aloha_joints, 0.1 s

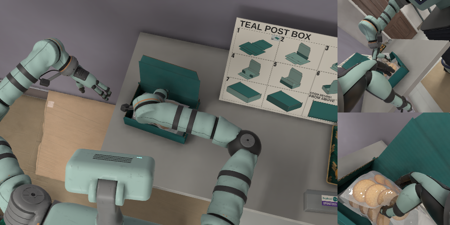R joints 100 34 -70 101 91 -118 133, 567 7 59, -1 -1 -100, 99 -15 -1, 46, tips 13 10 105, 18 67 105, 4 70 105. L joints 72 68 -36 90 153 -98 -31, 543 211 102, -2 -17 -98, 11 98 -18, 75, tips 12 5 105, 18 -83 106, 3 -83 106. Torso joints 121. Base. Camera -71 -190 1413, 42 11 -90, 24 -97 0
[1.248, 1.193, -0.632, 1.565, 2.664, -1.705, -0.541, 0.93, 0.012, 0.005, 0.105, 0.018, -0.083, 0.106, 0.003, -0.083, 0.106, 1.750, 0.600, -1.214, 1.759, 1.593, -2.067, 2.316, 0.57, 0.013, 0.010, 0.105, 0.018, 0.067, 0.105, 0.004, 0.070, 0.105, 0.121, 0.000, 0.000, 0.000]

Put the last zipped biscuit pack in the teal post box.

[1.247, 1.194, -0.632, 1.566, 2.665, -1.705, -0.542, 0.93, 0.012, 0.004, 0.105, 0.018, -0.083, 0.106, 0.003, -0.084, 0.106, 1.709, 0.589, -1.229, 1.761, 1.530, -2.039, 2.311, 0.56, 0.013, 0.011, 0.105, 0.018, 0.066, 0.105, 0.004, 0.070, 0.106, 0.121, 0.000, 0.000, 0.000]
